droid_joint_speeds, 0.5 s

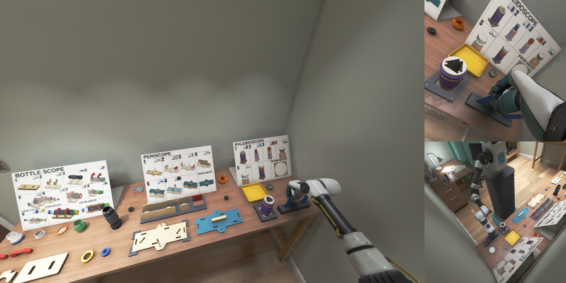R joints 9 46 82 52 -57 -10, 475 -516 916, 0 0 -100, 100 6 0, 0, tips 15 38 124, 24 52 125, 6 53 125, -10 41 65, -21 39 59. Torso joints 448. Base. Camera 79 -22 1573, 83 -15 -54, -18 -98 0

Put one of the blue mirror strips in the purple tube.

[0.05, 0.15, 0.20, 0.05, -0.18, 0.18, 1.00, 0.002, 0.012, -0.006, -0.002, -0.005, -0.002, -0.001, -0.008, -0.003, 0.000, 0.000, -0.007, 0.001, 0.002, -0.005, 0.000, 0.000, 0.000, 0.000]
